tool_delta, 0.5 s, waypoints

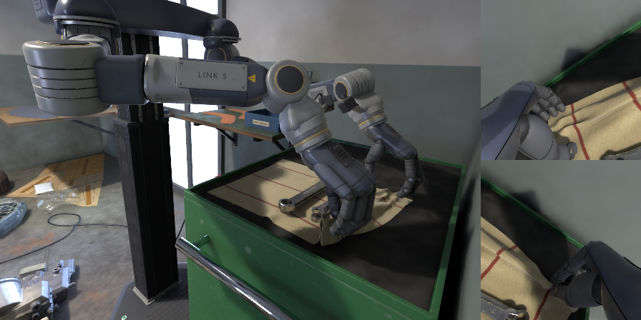R 175 238 370, 6 100 6, 75 0 -66, 0, tips 14 40 125, 23 51 126, 4 50 125, -13 47 121, -28 49 109. L 326 243 519, -4 100 -8, -75 2 66, 48, tips 15 -15 124, 21 -78 125, 4 -78 125, -12 -79 122, -28 -81 110. Base. Camera 1233, 1 34 94, 100 -3 0

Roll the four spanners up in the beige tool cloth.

R500500500t502523491i497486495m501495498r500500500l500500500 L499497508500500500499t500500500i500500499m500500500r500500500l500500500 B500500500
